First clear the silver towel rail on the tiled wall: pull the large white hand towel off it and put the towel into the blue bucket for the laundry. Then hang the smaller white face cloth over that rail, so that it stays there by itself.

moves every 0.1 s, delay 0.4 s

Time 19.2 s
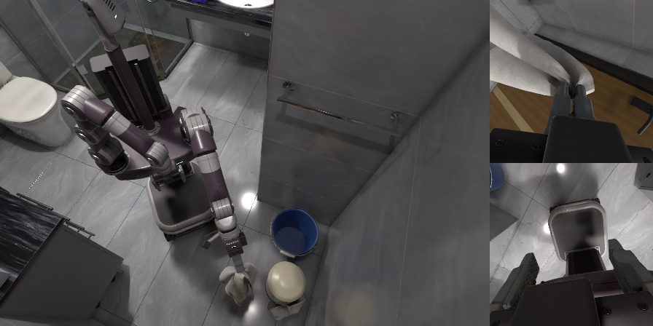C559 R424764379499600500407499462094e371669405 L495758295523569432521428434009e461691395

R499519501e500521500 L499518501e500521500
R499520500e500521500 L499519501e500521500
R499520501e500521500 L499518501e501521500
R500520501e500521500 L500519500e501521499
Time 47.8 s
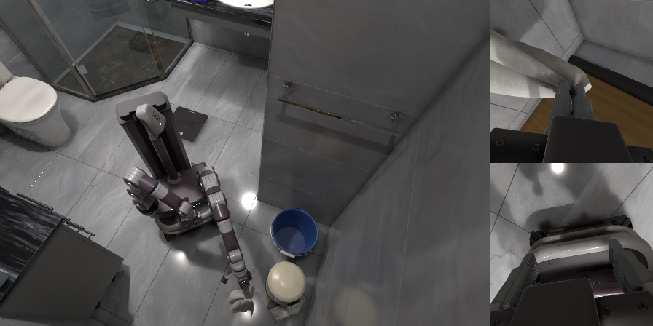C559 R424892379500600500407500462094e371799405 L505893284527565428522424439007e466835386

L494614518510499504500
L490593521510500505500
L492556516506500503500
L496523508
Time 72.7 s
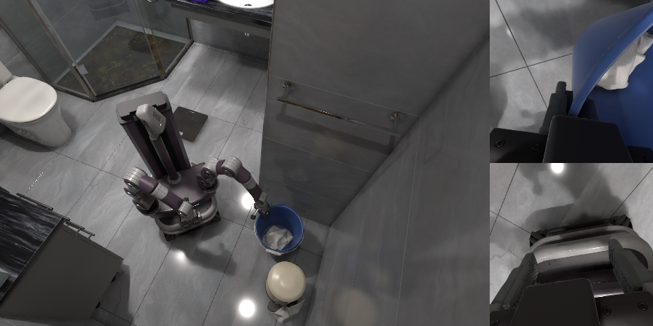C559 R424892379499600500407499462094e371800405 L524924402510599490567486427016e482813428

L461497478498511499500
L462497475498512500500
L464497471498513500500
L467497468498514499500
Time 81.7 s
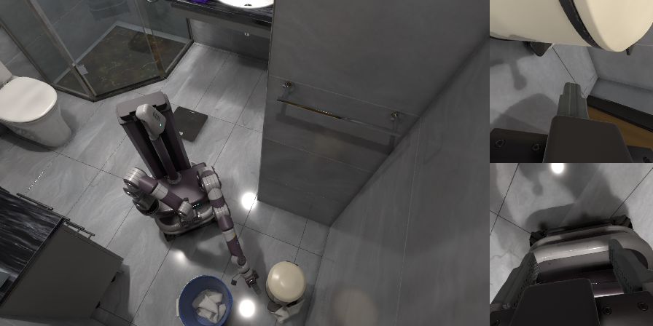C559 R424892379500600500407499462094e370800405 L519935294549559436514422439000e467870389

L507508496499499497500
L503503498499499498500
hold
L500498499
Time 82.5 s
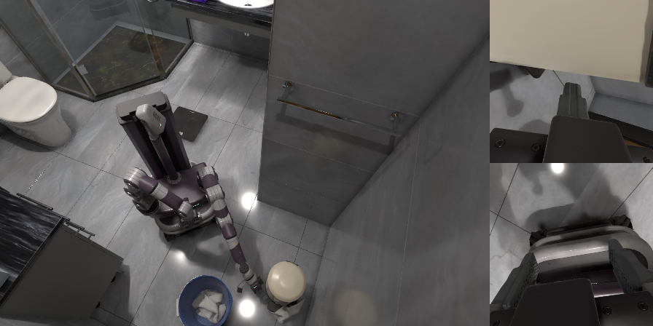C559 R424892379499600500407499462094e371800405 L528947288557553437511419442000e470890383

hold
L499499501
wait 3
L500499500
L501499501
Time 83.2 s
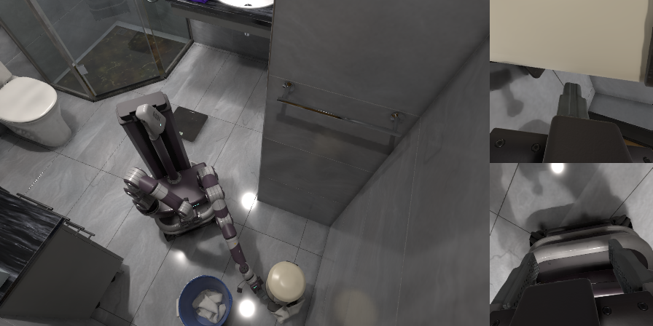C559 R424892379499600500407499462094e371800405 L528947288557553437511419442000e470890383

L502499503
L503498505500499500500
L503498505
L503499505
L503499505500499500500
L503498505
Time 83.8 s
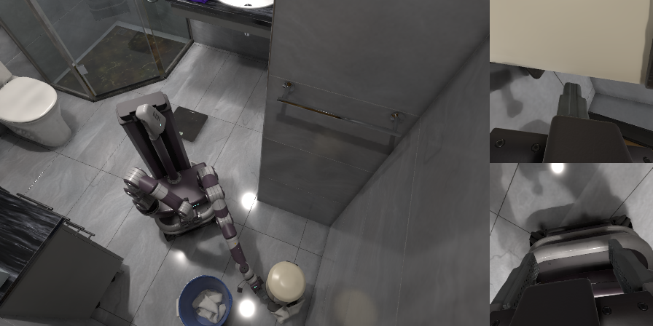C559 R424892379499600500407499462094e371800405 L529947289557552437511419442000e470890384

L503499506e502495501
Re500501500 L504499505500499500500
L504499505
L503500506501499500500
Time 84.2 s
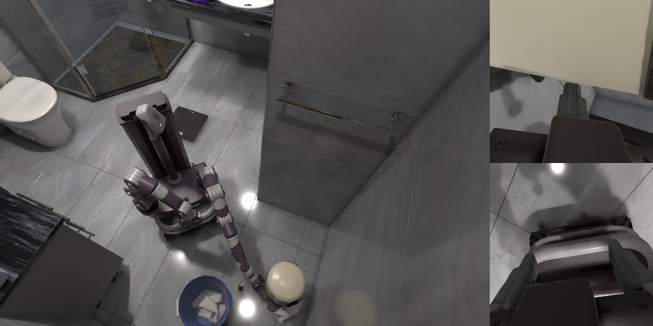C559 R424892379499600500407499462094e371800405 L530947291558553438512419443000e470890385

L503497505
L504498505500499500500
L505498506
L504498506500499500500
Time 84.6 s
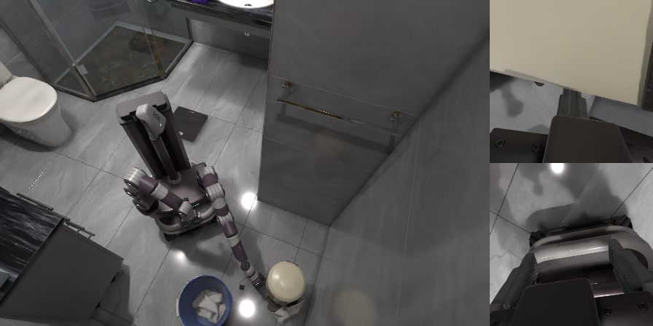C559 R424892379499600500407499462094e370800405 L532947293559553439513419443000e471888386

L504498506501498500500
L504498505
L505498505
L505499506500499500500
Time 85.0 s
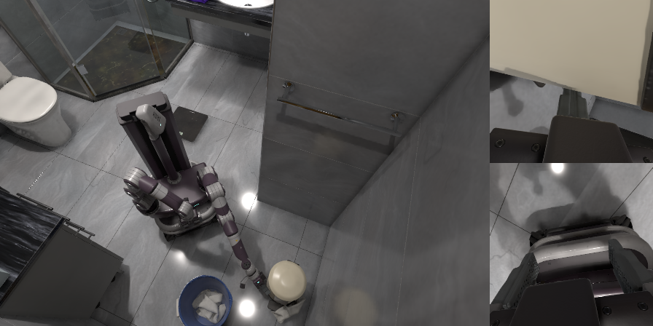C559 R424892379499600500407499462094e370800405 L533947295559553439514419442000e472887387

L505499506
L504499506
L504499506501498500500
L504499505
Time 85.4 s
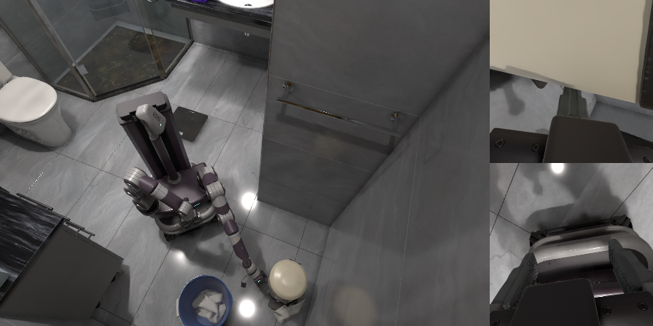C559 R424892379499600500407499462094e370800405 L534947297559554440515420442000e472886388

L504499505
L504498505
hold
hold
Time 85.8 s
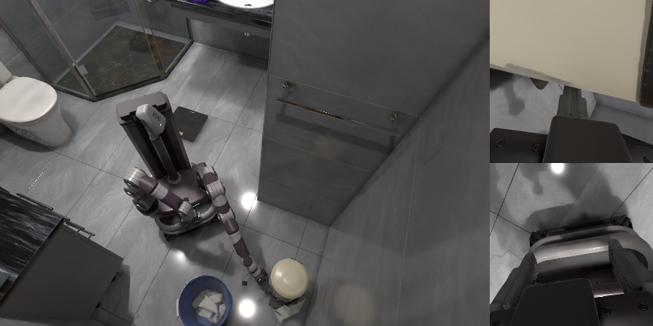C559 R424892379499600500407499462094e370800405 L535947300560554441516420442000e472886389

hold
L502498497501499499500
L502495494503499499500
L502492490505499499500
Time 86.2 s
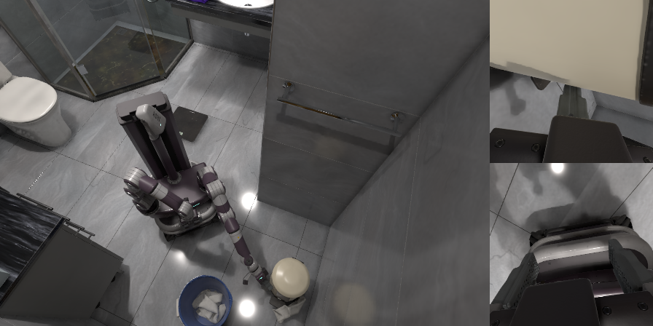C559 R424892379499600500407499462094e370800405 L536946301560555442516420442000e473885390

L501491487506499499500
L503491489506499499500
L505492493505499499500
L508494501503499500500
L512497509502498500500
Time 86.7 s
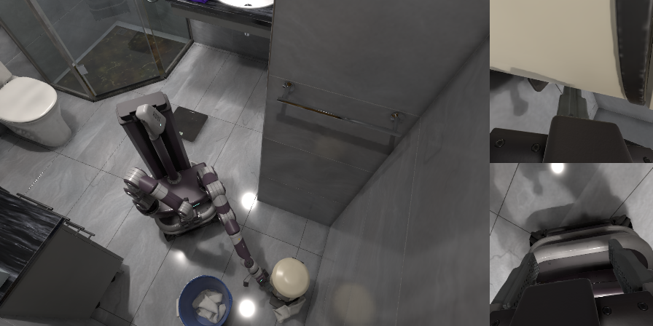C559 R424892379499600500407499462094e370800405 L537945298562556445516423439000e474883386

L515497513501497500500
L516497513500497500500
L515497513500497500500
L516499514500497500500
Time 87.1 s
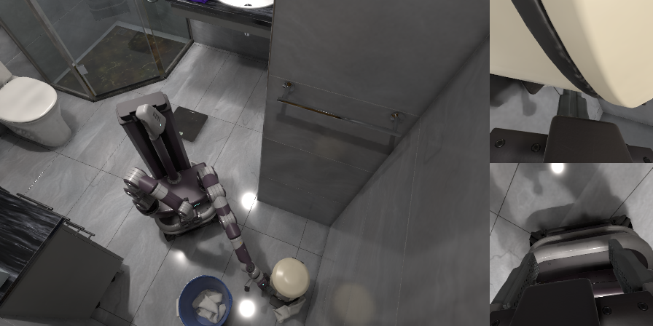C559 R424892379499600500407499462094e370800405 L539943296563560450517427433000e476879381

L516499514500497500500
L516499514500497500500
L516499515501497500500
L515499514501497500500
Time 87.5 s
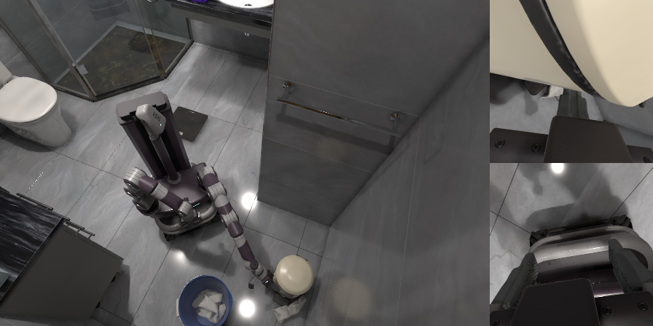C559 R424892379499600500407499462094e370800405 L545942301564561453520428433000e478878382

L515498514500497500500
L515498514500497500500
L515498514500497500500
L516499515500497500500
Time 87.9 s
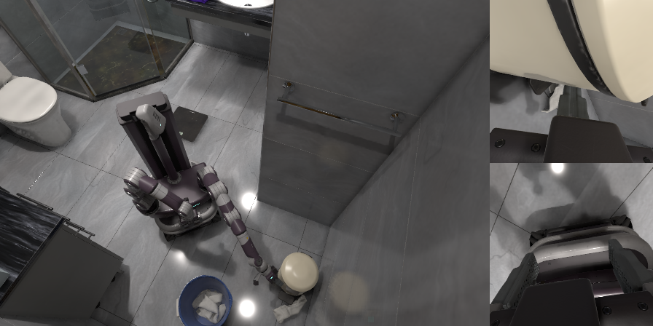C559 R424892379499600500407499462094e370800405 L552942306566561456523429434000e481877385

L516499514500497500500
L515499514500497500500
L512499512501497500500
L511498509
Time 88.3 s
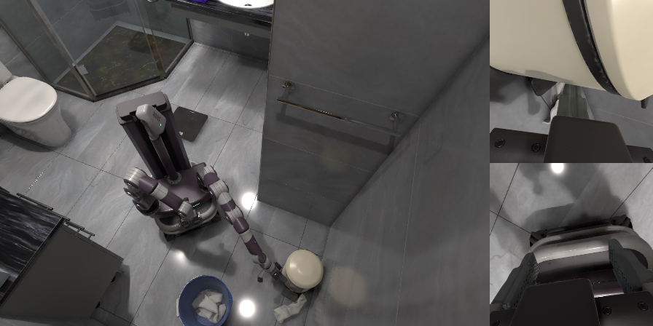C559 R424892379499600500407499462094e370800405 L558942312567562459526429435000e484876387

L506498505
hold
hold
L498498500
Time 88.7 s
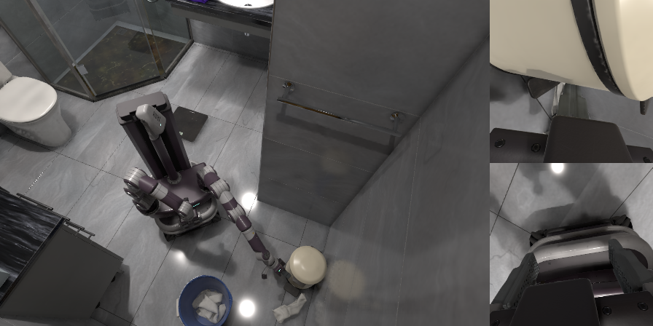C559 R424892379499600500407499462094e370800405 L564942317568562462528429435000e487876389

L493496499
L483492496500501501500
L474488494500503503500
Re501500500 L465483493500507505500e488466501
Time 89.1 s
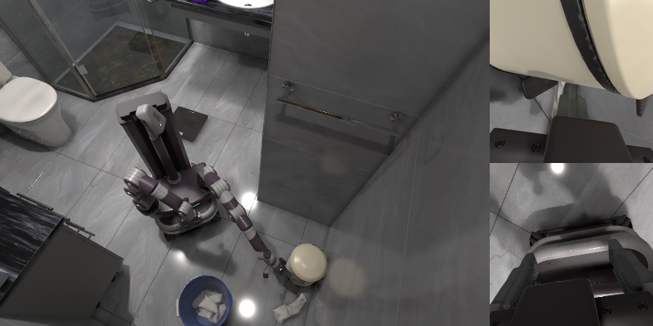C559 R424892379499600500407499462094e370800405 L565942318568563462529430435000e488876389

Re500500500 L459479492500511507510e489457502
Re500501500 L455476491501513509508e489452502
Re500502500 L452476492502514510511e490449500
Re500502500 L451475495502513509500e491447499
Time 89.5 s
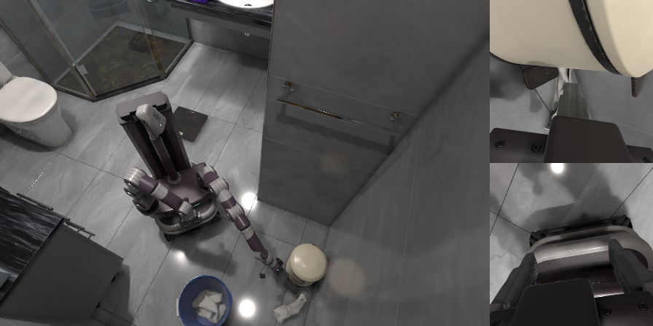C559 R424892379499600500407499462094e370800405 L558940317566564461529430435000e484871390

Re500502500 L450475497503513509507e490448497
L452477500504512508500
L454479502505511507507
L452480502505511507500
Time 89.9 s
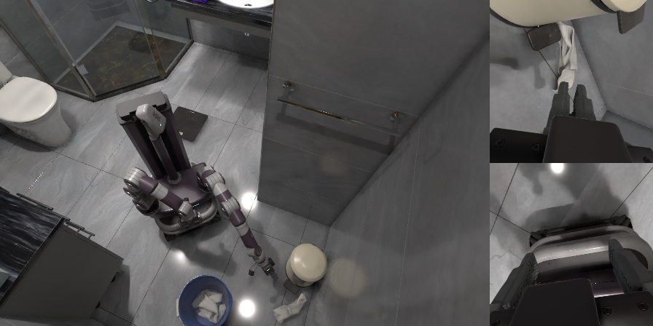C559 R424892379499600500407499462094e370800405 L540930313551571451525434429013e479852390

L448478501505512508507
L448478500505512508500
L449479500506512507507
L451484500507513506500
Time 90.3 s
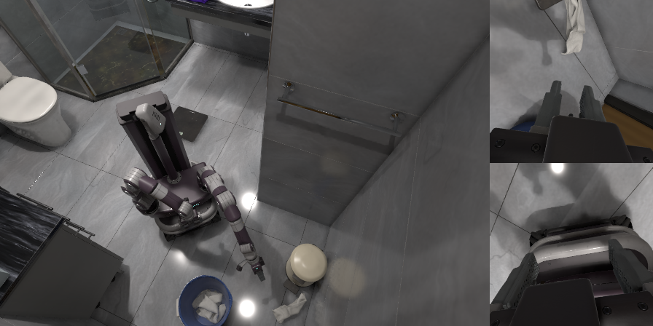C559 R424892379499600500407499462094e370801405 L520920313534579448519440422027e474832390

L454489500507514505506
L456496499508515503500
L458502499509516502507
L460505499509516501500
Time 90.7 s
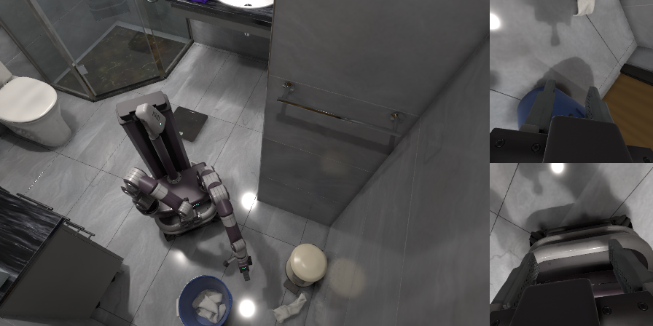C559 R424892379499600500407499462094e370801405 L498912314517585450511448415041e466823394

L460505499510516501500
L462504499509515501500
L466504500508514501500
L474503500506511501500
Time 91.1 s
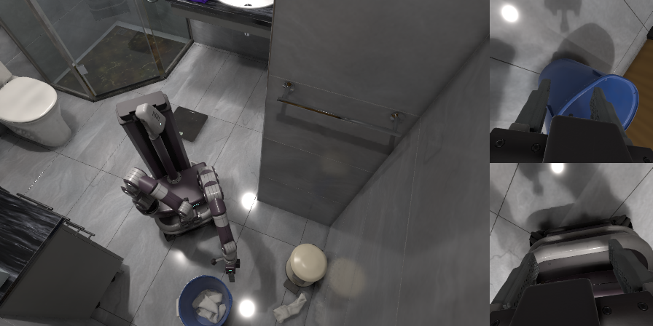C559 R424892379499600500407499462094e370801405 L479910313503591458494458409054e460821393

L483502500504507501500
L491501500502504500500
hold
hold
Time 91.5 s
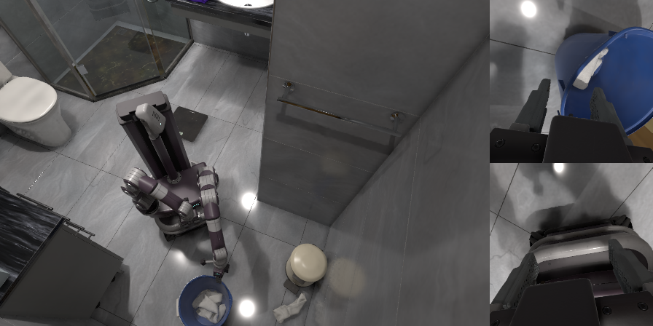C559 R424892379499600500407499462094e370801406 L463912313494596471473471408054e455824389

Re498505501 L503501499501504500500e503508499
L506503497502508500500
L510506494503512499500
L513508492503515499500
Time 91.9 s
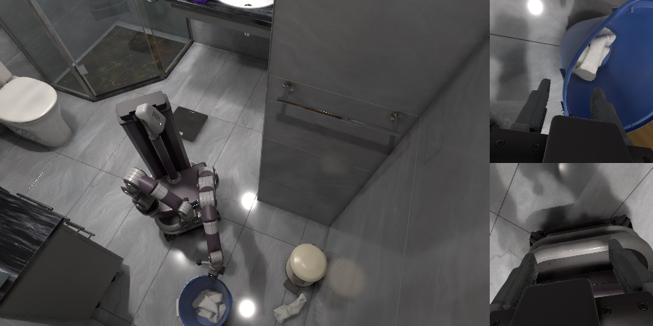C559 R424892379500600500407499462094e370801406 L459913313492597476467474409054e453826387

L512512493503514499500
L507510496502509498500
L502505498
hold
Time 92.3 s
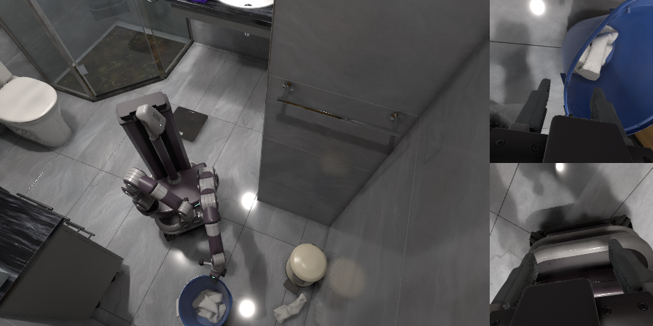C559 R424892379500600500407500462094e369802406 L461914311490597479457477413054e455831385

hold
hold
L500499501500500500483
L500499501500500500464
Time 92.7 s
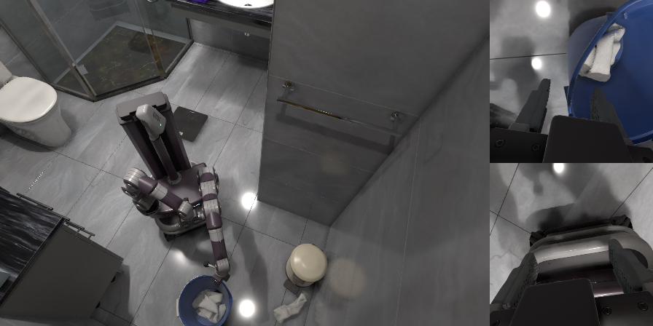C559 R424892379500600500407499462094e369802406 L465919309489598484444481419054e457838381

hold
L500499500500500500481
hold
hold
hold
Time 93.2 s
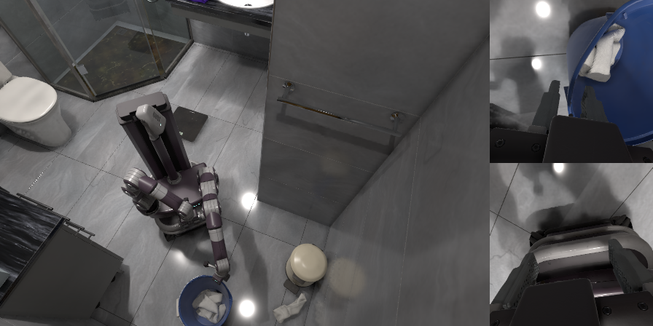C559 R424892379500600500407499462094e370802406 L465919309489598484445481419019e457837381

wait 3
L499499500499501500500
hold
L500499500500500500500
hold
hold
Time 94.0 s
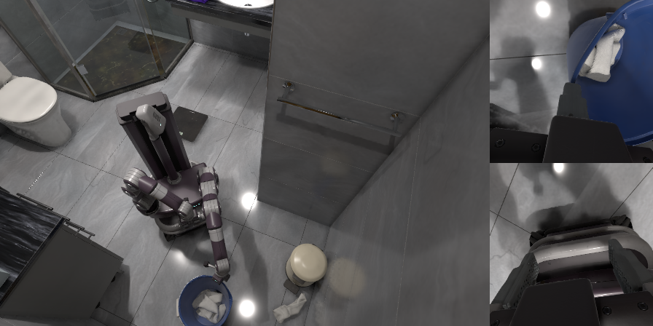C559 R424892379500600500407499462094e370802406 L465919309489598484445481419000e457838381

L500499500500500500526
hold
L499499501
hold
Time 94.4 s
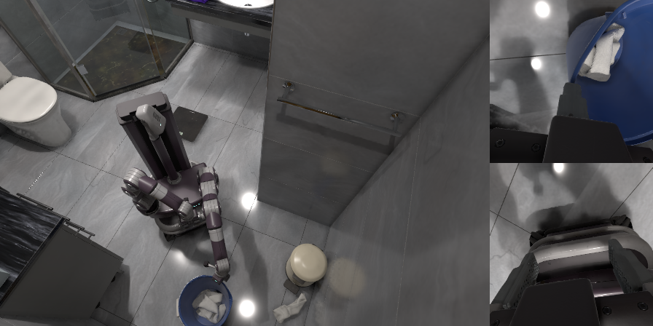C559 R424892379500600500407499462094e370802406 L465919309489598484444481419000e457838381

L500498501500500500524
hold
L499498500499500499500
L498501500498500496500
